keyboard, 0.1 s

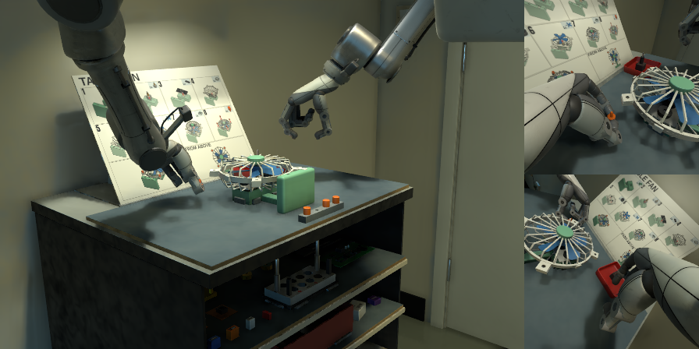R 97 233 1243, -1 100 0, -98 -1 22, 22, tips 15 24 122, 17 78 123, 7 47 80, -11 44 71. L -132 310 1096, 53 84 11, 21 0 -98, 1, tips 18 -38 122, 19 -64 124, 7 -47 73, -11 -45 65. Camera 346, 0 25 97, 100 2 0

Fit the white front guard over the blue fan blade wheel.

L> a5 r1 s7 k1 j5 x1 thumb 0 -1 0 index 1 1 0 middle 0 -1 -1 ring 0 0 -1
